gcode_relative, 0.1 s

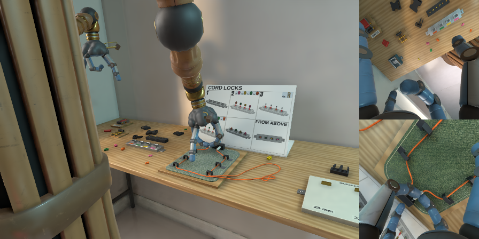R 544 -208 36, 1 -22 -98, 25 94 -21, 0, tips 0 -9 162, 140 0 161, 0 10 163, -71 0 179. L 578 341 344, 0 0 -100, 0 -100 0, 195, tips 0 110 179, 144 0 159, 0 -110 179, 26 0 114. Base. Camera -325 -431 419, 89 36 -27, 36 -93 -8

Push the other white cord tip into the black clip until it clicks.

T1 G91 G1 X0.0 Y-0.2 Z-1.4
